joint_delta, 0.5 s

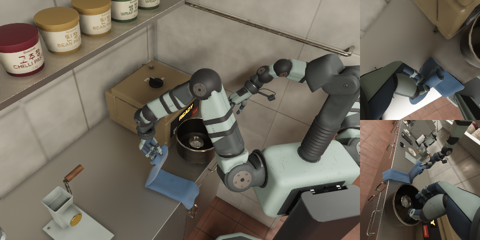R joints 111 18 91 95 50 -30 -93, 413 90 274, -2 10 -99, -17 98 10, 28, tips 13 19 105, 17 60 105, 3 59 106, -10 60 102. L joints 154 13 -51 115 -18 -42 17, 310 429 192, -36 -57 -74, -40 -62 67, 1, tips 12 -28 105, 18 -42 105, 3 -41 106, -11 -38 103. Torso joints 773. Camera -389 519 1086, 69 -17 -71, -19 -98 5

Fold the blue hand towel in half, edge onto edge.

R500500500500500500500499t500500499i500501499m500500500r500500501 L486500500536482503503499t502479492i499510496m501507496r500499500
